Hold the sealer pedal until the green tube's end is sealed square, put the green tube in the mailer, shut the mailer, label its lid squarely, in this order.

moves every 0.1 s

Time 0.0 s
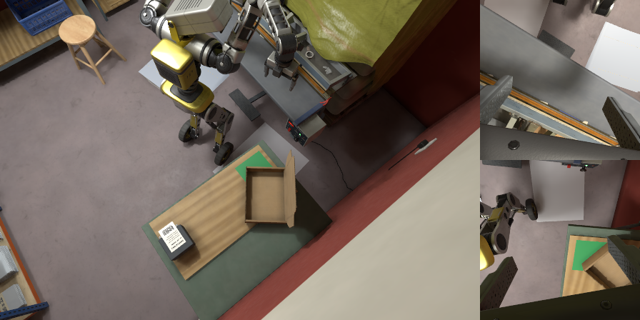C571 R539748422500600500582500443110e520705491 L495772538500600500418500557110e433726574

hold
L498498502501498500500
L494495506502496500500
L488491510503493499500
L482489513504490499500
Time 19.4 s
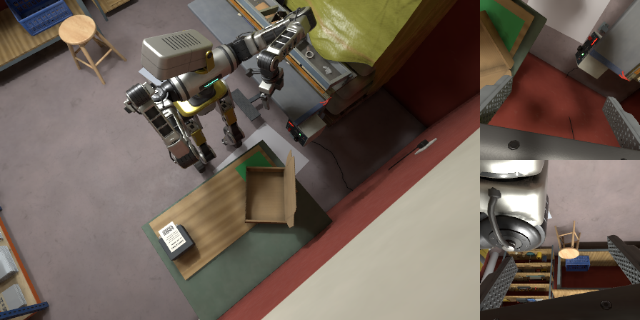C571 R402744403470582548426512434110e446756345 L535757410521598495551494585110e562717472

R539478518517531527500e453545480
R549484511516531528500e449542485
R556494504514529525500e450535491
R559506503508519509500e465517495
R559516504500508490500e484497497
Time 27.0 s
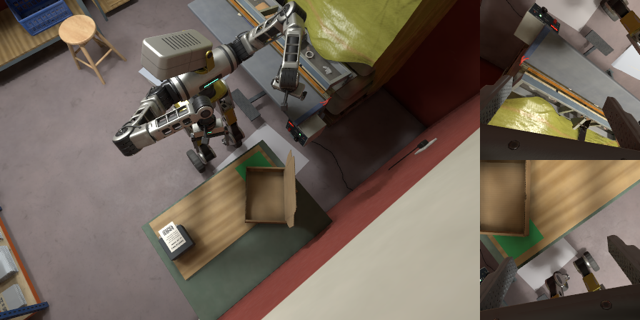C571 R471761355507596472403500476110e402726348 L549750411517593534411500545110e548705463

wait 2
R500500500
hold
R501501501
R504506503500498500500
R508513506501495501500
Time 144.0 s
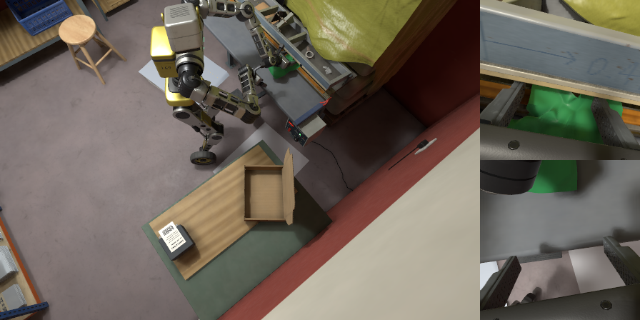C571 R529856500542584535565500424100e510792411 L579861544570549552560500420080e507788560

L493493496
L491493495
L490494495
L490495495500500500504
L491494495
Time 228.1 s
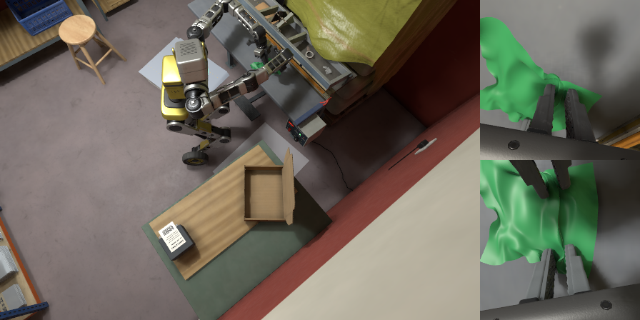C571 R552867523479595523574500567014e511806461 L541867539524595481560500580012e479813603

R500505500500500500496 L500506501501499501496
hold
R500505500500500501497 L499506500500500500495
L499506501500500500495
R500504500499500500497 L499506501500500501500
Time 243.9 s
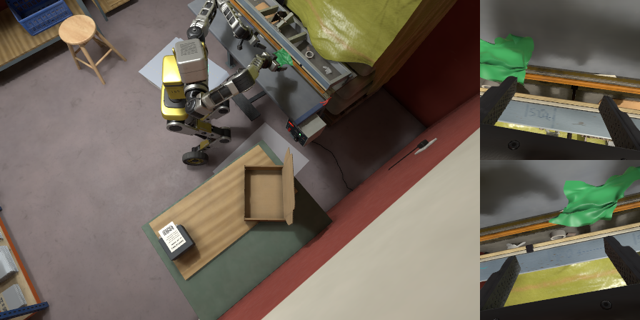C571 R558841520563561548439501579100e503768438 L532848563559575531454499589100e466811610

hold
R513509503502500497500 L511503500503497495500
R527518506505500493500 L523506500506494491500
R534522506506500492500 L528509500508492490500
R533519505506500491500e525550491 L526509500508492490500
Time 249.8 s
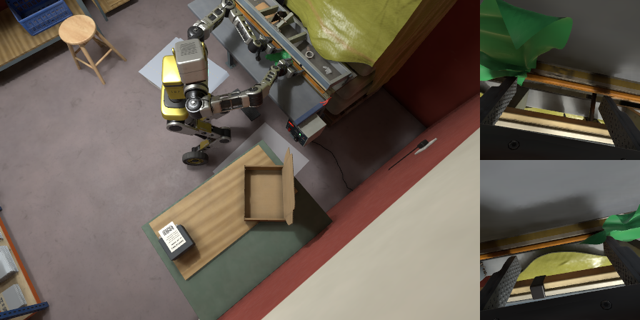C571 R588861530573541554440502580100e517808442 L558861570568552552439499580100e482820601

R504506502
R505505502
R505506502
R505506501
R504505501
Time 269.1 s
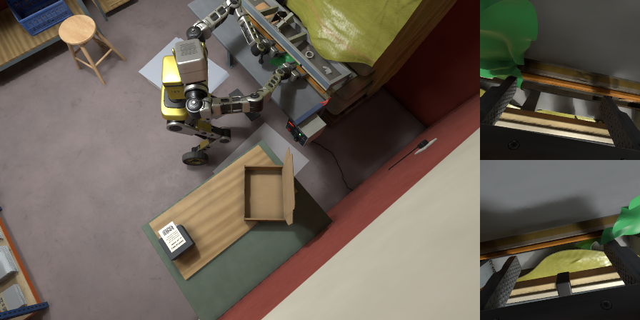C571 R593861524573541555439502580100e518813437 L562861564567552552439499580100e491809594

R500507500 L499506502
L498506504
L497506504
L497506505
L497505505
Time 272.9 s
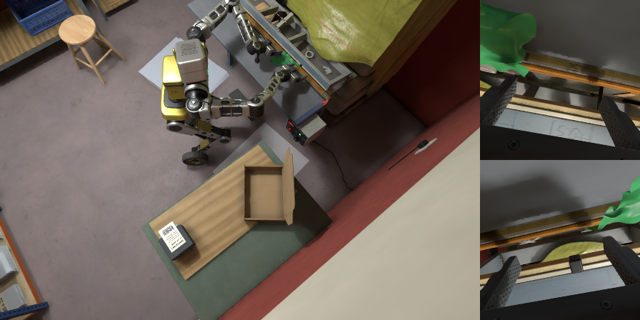C571 R591857517572542555439500580100e518808426 L556857562567553551440500580100e488807596

R459477493 L476485483
R457475499 L476488485
R460477505e496480493 L479493489e503492495
R466479506 L484497493
R472482504 L488500496e502493497
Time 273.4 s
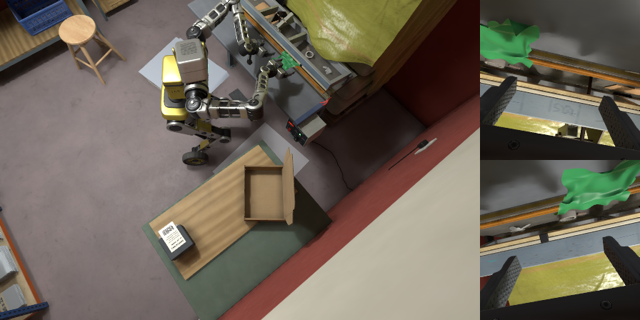C571 R569843516572542555439500579100e516798419 L543851555568553551440500580100e490803594

R485490502 L494501498
R495497501 L498500500
hold
hold
hold
R500497500 L500497500
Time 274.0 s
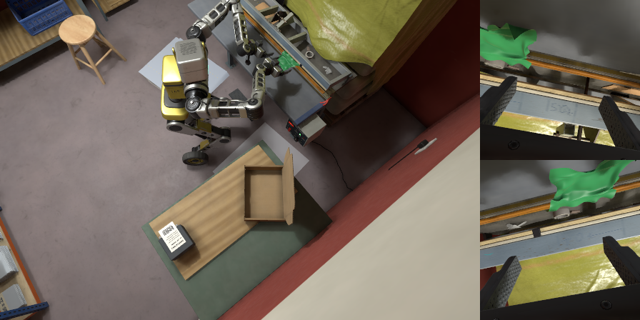C571 R565841517572542555439500579100e516796418 L542851554568553551440500580100e490801594

R500492500e500490501 L500492500e501491499
R500485500e500484501 L500485500e501483499
R500480500e500479501 L500480500e501479499
R500477500e500477500 L500477500e500477500
R500472500e499474500 L500472500e499474500
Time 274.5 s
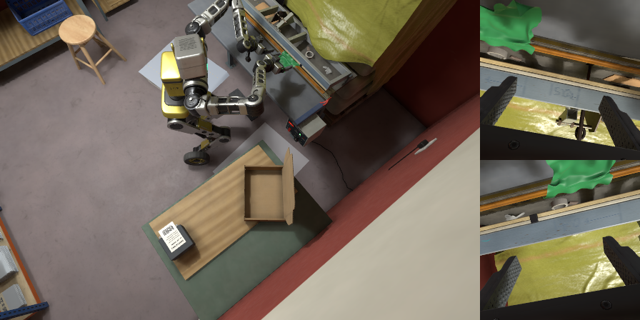C571 R565832517572542555439500579100e516787418 L542842554567553551440500580100e490793594

R500473500e499475499 L500473500e499476500
R500477500e500477500 L500476500e500478500
R500479500e500478500 L500479500e501479500
R500477500e500478500 L500478500e500478500
R500479500e500479500 L500479500e500478499
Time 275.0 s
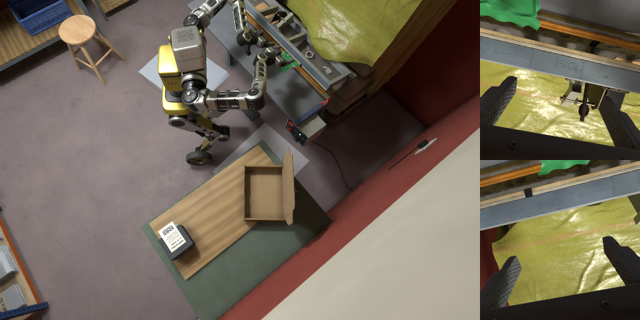C571 R565819517572542555439500579100e516774418 L542829554567553551440500580100e490780594

R500480500e500480500 L500480500e500479500
R500480500e500480500 L500480500e501480500
R500478500e500478500 L500478500e500479500
R500479500e500479500 L500479500e501479500
R500479500e500479500 L500479500e501478499
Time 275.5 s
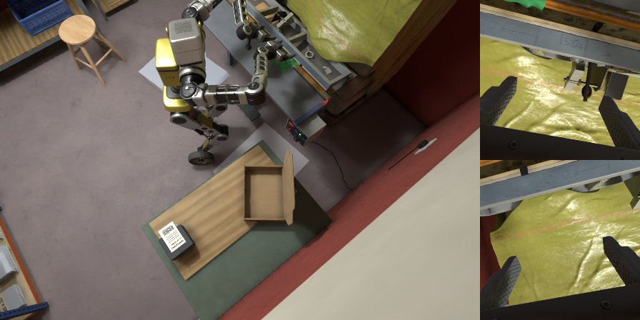C571 R565807517572542555439500579100e516763418 L542817554567553551440500580100e490769594

R500478500e500478500 L500478500e500478499
R500478500e500478500 L500478500e500479500
R500482500e501480501 L500482500e501480499
R500487500e501485501 L500488500e502483499
R500494500 L500494500
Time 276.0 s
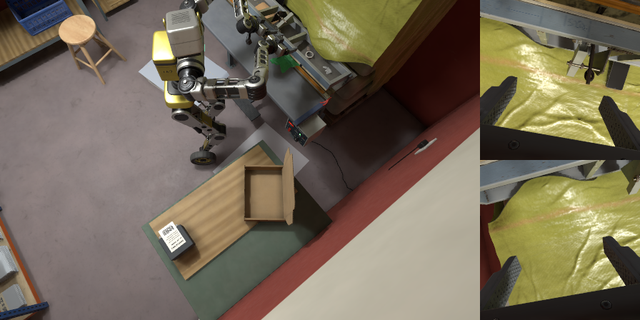C571 R565797517572542555439500579100e516752418 L542807554568553551440500580100e490758594

hold
hold
hold
hold
hold
L500500500
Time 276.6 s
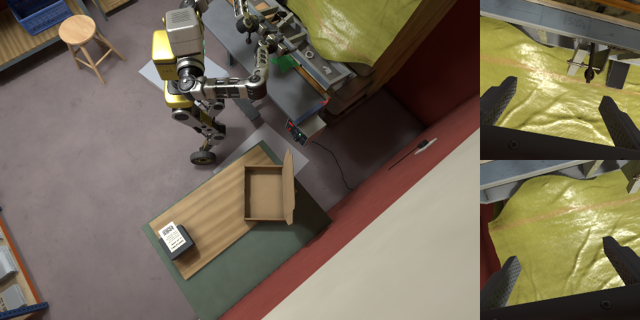C571 R565797517572542555439500579100e516752418 L542807554567553551440500580100e490757594

L498503500500500502500
L495508501499499504500
L492513502498499507500e498510504
L489519502498499510500
L485524502498499512500e496517507
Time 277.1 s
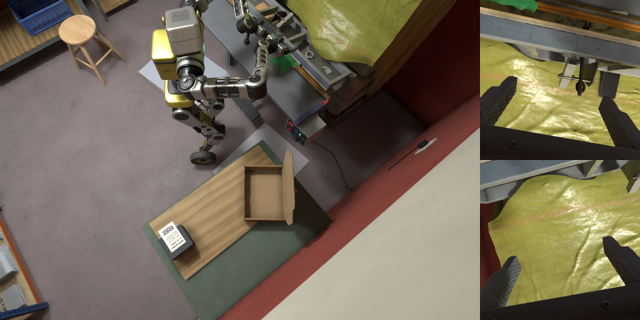C571 R565797517572542555439500579100e516751418 L538814555560562551439494579100e490760595

L481528503497500514500e493522507
L476530504496500517500e490523510
L472532504495499519500e489522509
L467534503495499521500e487525510
L463534504494500522500e483525510
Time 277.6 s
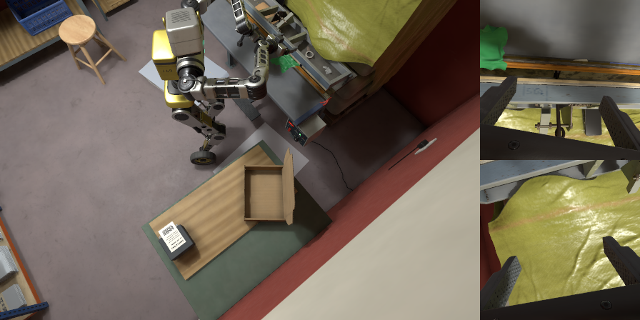C571 R565797517572542555439500579100e516752418 L523831557534582545443480580100e484773600

L459533504493500523500e480524511
L455531504493500524500e478523510
L453528504492500525500e476522510
L451525504492500525500e474518510
L449521504491500525500e472516510
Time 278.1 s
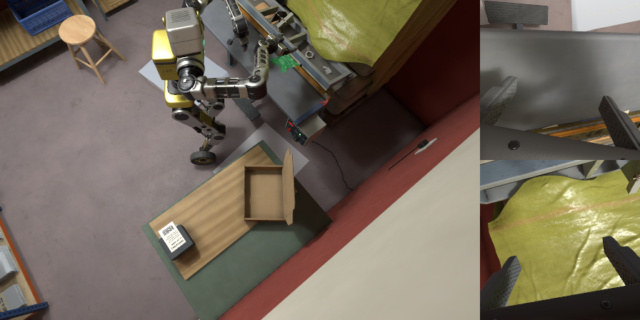C571 R565797517572542555439500579100e516752418 L498846559494594533455468584100e472785605

L448516505491500524500e471512510
L449512505491500523500e471509509
L450507504490500522500e471504508
L452503504490500521500e473500508
L455500504490500520500e475498507
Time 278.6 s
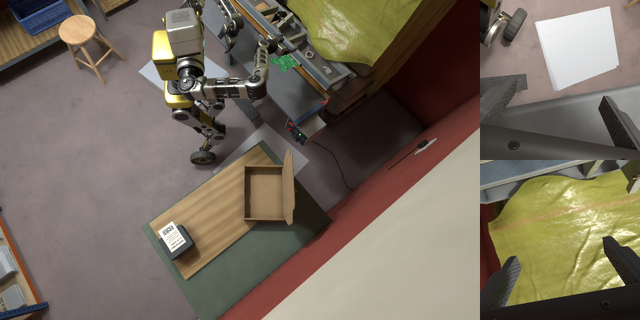C571 R565797517572542555439500579100e516752418 L471851562455588516469468590100e456788611

L458496504491500519500
L462494503491500517500e479493504
L466492503492500516500
L469491503492500514500e484492503
L474490502493500512500
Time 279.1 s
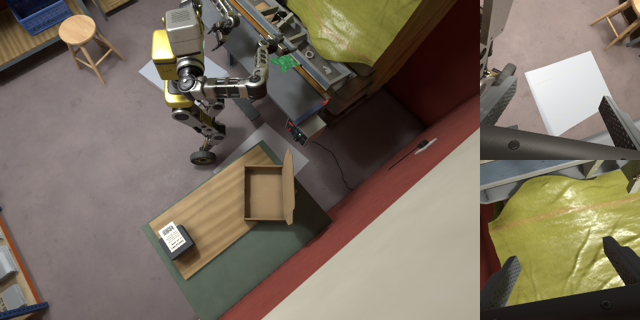C571 R565797517572542555439500579100e516752418 L452847563432573503477475594100e446784613

L478490502494500511500
L482491502495499509500e491492502
L485492501495499507500
L488493501496500506500
L492495501497500504500
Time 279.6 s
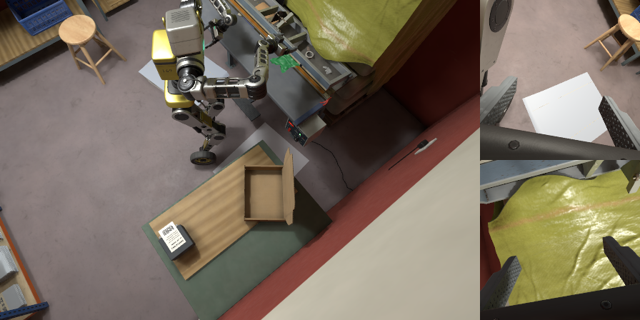C571 R565797517572542555439500579100e516751418 L444842564422563497480481596100e442779614

L495497500499500503500
hold
hold
L500500501
L500501501
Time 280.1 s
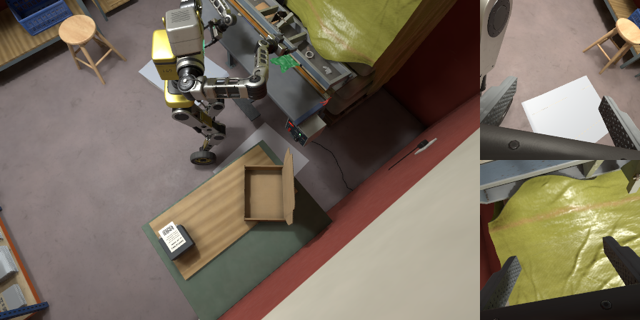C571 R565797517572542555439500579100e516752418 L443842564421561496481481596100e441779614

L499503501
L499508502502499499500
L497514504504499499500e497508499
L495520505505499499500
L493524506506499499500
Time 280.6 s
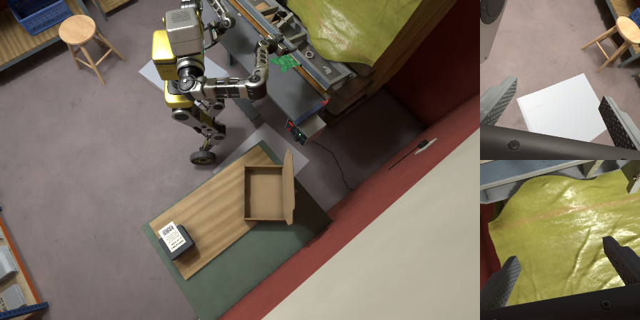C571 R565797517572542555439500579100e516752418 L441849566422562499479475595100e441782614

L491528508507499498500e493513497
L487532510508498498500
L483534512509498498500e487514496
L479535514510499497500e485515496
L474534515511499498500e482513496
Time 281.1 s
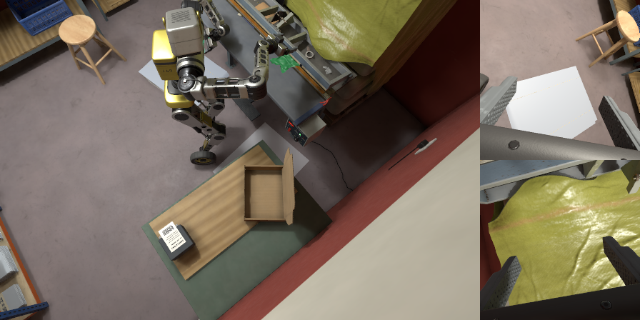C571 R565797517572542555439500579100e516752418 L432867572424564507475461589100e435789612

L470532516511500498500e481511495
L466529517511501498500e479509494
L463526518511501499500e478507494
L462521518511501500500e478505494
L462517518510502500500e478503494
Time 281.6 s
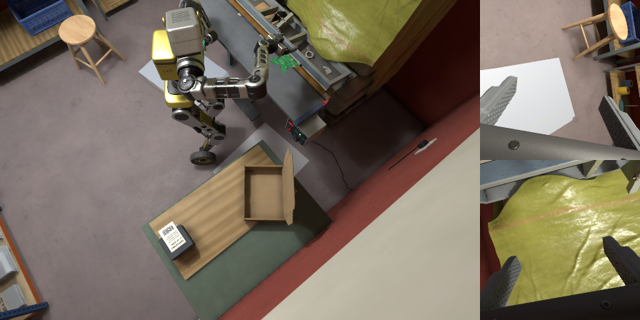C571 R565797517572542555439500579100e516752418 L413881582425562521476444579100e424794609

L463513517509502500500e479500494
L466508516508502500500e481498495
L470505514507503500500
L475503512506503500500e487498496
L482501508504502501500
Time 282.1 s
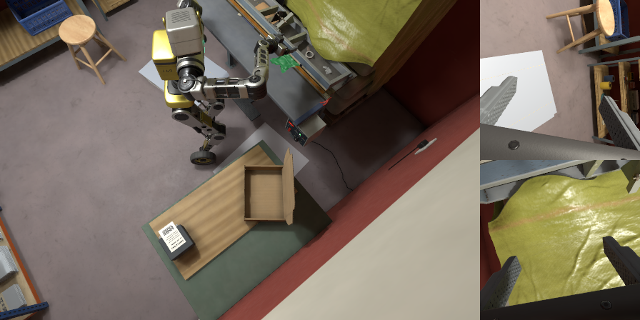C571 R565797517572542555439500579100e516752418 L397884590426559532479434572100e415793607

L488501504
L495500503501500500500
hold
hold
hold
R500502500 L501502500
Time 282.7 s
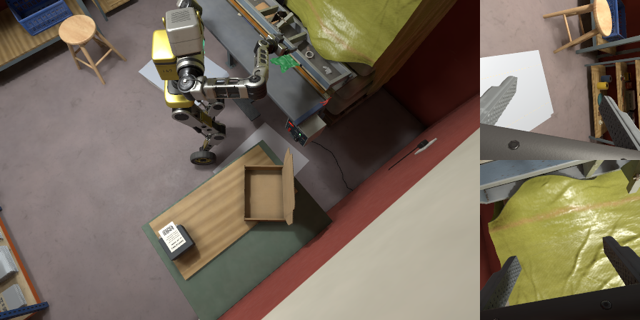C571 R565797517572542555439500579100e516752418 L395884591426558533479433571100e414793606

R500507500e500506500 L501507500e497508498
R500513500e500513500 L500513500e497515499
R500519500e500519500 L499519499e499520500
R500523500e500523500 L500523500e499523499
R500528500e501527500 L500528500e498527497
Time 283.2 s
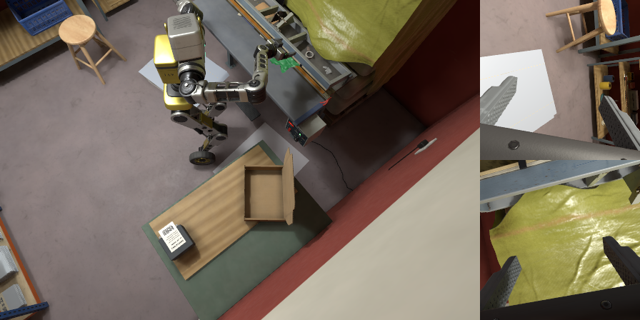C571 R565806517572542555439500579100e516759419 L395894591425558533479433571100e412801606

R500525500e501525500 L500525500e499525498
R500521500e500521500 L500521500e500522500
R500521500e500521500 L500522500e500522500
R500523500e500523500 L500523500e500523500
R500522500e500522500 L500522500e500522500
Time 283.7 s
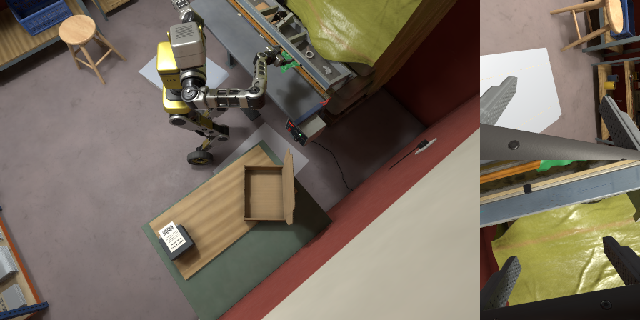C571 R565819517572542555439500579100e516772419 L395907590426558533479433571100e412814605

R500521500e500521500 L500521500e501521500
R500519500e500519500 L500519500e501519500
R500518500e500518500 L500517500e500518501
R500521500e500521500 L500520500e500521500
R500522500e500522500 L500522501e500522500
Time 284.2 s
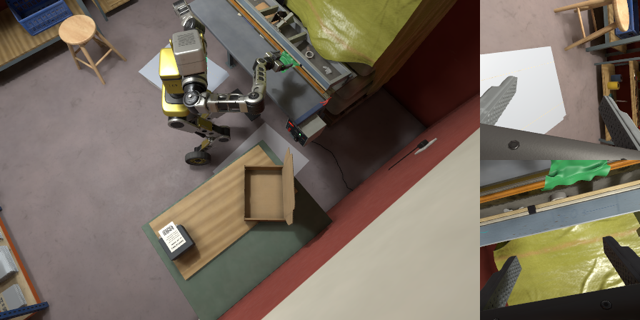C571 R565830517572542555439500579100e516783419 L395917590425558533479433571100e412824605

R500521500e500521500 L500522500e500522500
R500520500e500521500 L500521500e500522500
R500519500e500520500 L500519500e501520501
R500515500e499516500 L500514500e503516503
R500508500 L500508500
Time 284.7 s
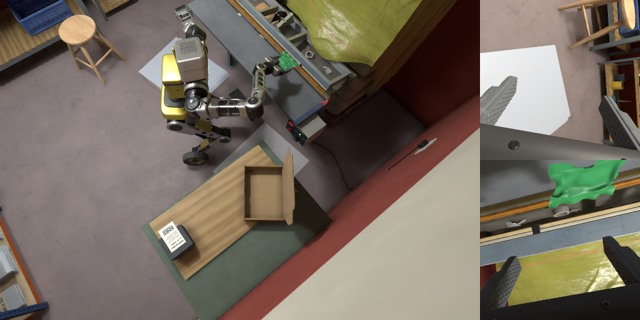C571 R565839517572542555439500580100e516794419 L395927590425558533480433571100e413835606

hold
hold
hold
Re499501500 L500502500e500503500
R500500500 L500504500
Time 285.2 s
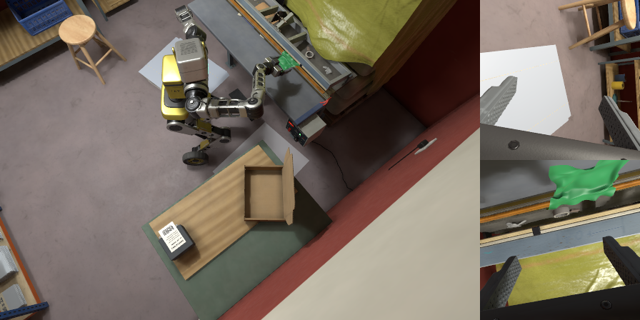C571 R565840517572542555439500580100e516794419 L395927590426558533479433571100e413836606

Re499501500 L500506500e501506500
Re499502499 L500508500e501508500
R500500500e498503499 L500510500e501511500
Re497503499 L500511500e500512500
Re497503499 L500513500e500513500
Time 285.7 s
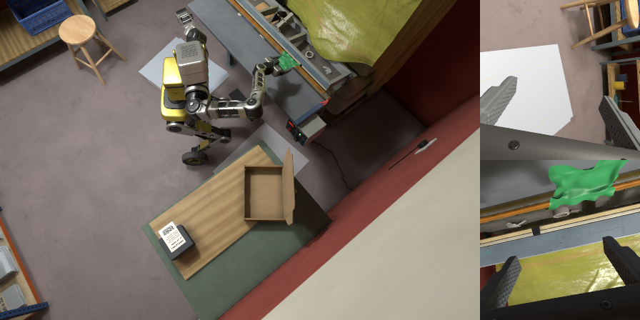C571 R565840517572542555439500579100e515796418 L395933590426558533479433571100e413841606

Re497504499 L500514500e500515500
Re496505499 L500516500e500517500
Re495505499 L500517500e501518500
Re495505499 L500518500e501519500
Re495506499 L500520500e500520500
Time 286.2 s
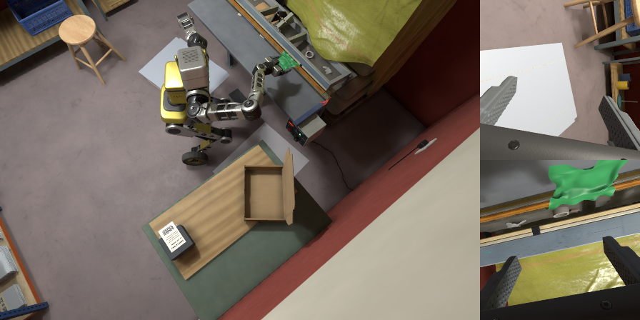C571 R565840517572542555439500579100e513798418 L395942590425558533479433571100e413849606

Re494507499 L500521500e500522499
Re494507499 L500522500e500522500
Re494508499 L500522500e500523499
Re494508500 L500523500e499523499
Re493508500 L500523500e499523499
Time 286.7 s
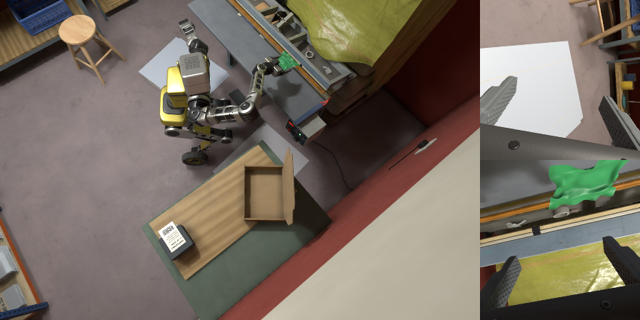C571 R565840517572542555439500579100e510802418 L395953591425558533479433571100e412861606

Re493509500 L500523500e500523499
Re494510500 L500523500e500523499
Re494510500 L500523500e499523499
Re493510500 L500521500e500522500
Re493511501 L500520500e501521501
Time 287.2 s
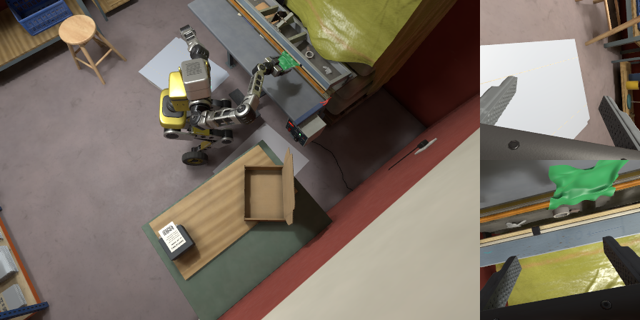C571 R565840517572542555439500579100e506808418 L395966590425558533479433571100e412873605

Re494512501 L500520500e501521501
Re494513501 L500520500e500521500
Re494513501 L500519500e501520501
Re495514501 L500518500e502519502
Re495513501 L500517500e502517502
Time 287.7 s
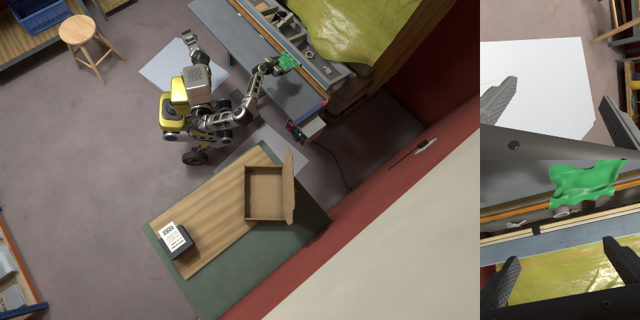C571 R565840517572542555439500579100e503815418 L395976590426558533480433571100e413884606

Re496512501 L500515500e500516501
Re497510501 L501513500e500514500
R500501500e498508501 L500512500e500512499
Re499507501 L500510500e500510499
Re499506501 L500509500e500509500
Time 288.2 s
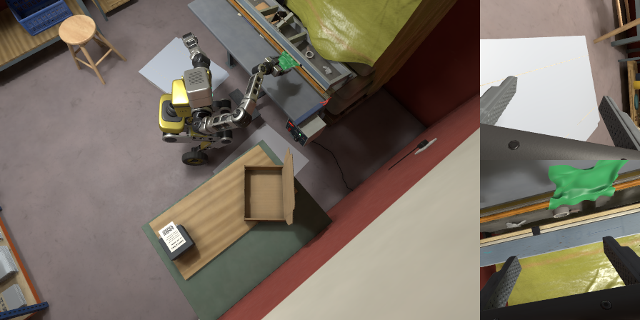C571 R565840517572542555439500579100e501820419 L395983590425558533479433571100e413891606

L500507500
Re499503500 L500504500e500505500
L500502500
hold
hold
